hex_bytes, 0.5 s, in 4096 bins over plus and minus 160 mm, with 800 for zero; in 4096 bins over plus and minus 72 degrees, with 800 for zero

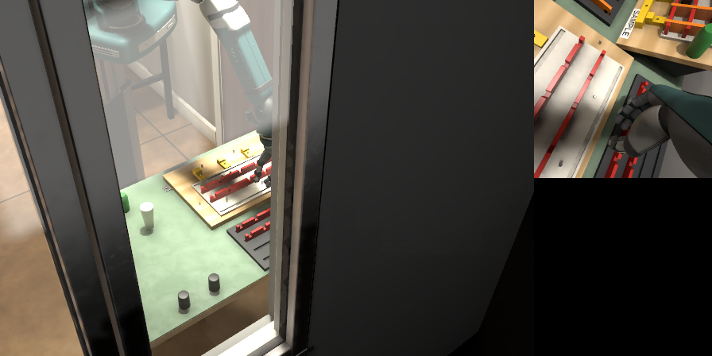R 1 1178 1339, -48 83 -27, 81 54 24, 21, tips 15 29 124, 24 65 125, 6 65 125. Base. Camera 1257, 1 66 75, 100 -1 0

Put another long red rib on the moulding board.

6118E67BB6C9999BE3C74800800800800800800800800800800800800
